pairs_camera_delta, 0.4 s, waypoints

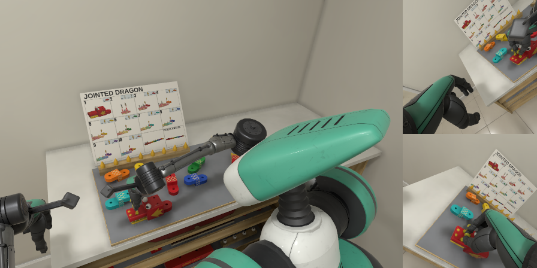R -202 219 838, -9 84 54, -45 -52 73, 0, tips 18 39 124, 18 53 126, 6 45 62, -11 43 56, -22 42 51. L -366 238 629, -6 85 53, 40 51 -77, 49, tips 15 -15 125, 24 -79 126, 6 -78 125, -10 -40 66, -21 -39 60. Base. Camera 726, 6 -85 -53

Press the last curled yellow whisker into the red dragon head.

R: position x=+1 y=-4 z=-2 grip=+2 thumb thumb_x=+0 thumb_y=-4 thumb_z=+0 index index_x=+0 index_y=+4 index_z=+0 middle middle_x=+0 middle_y=-1 middle_z=+1 ring ring_x=+0 ring_y=+0 ring_z=+0 little little_x=+0 little_y=+0 little_z=+0 | L: position x=+0 y=+0 z=+0 grip=+1 thumb thumb_x=+0 thumb_y=-1 thumb_z=+0 index index_x=+0 index_y=+0 index_z=+0 middle middle_x=+0 middle_y=+0 middle_z=+0 ring ring_x=+0 ring_y=+1 ring_z=+0 little little_x=+0 little_y=+0 little_z=+0 | base forward=+0 left=+0 turn_left=+0.0
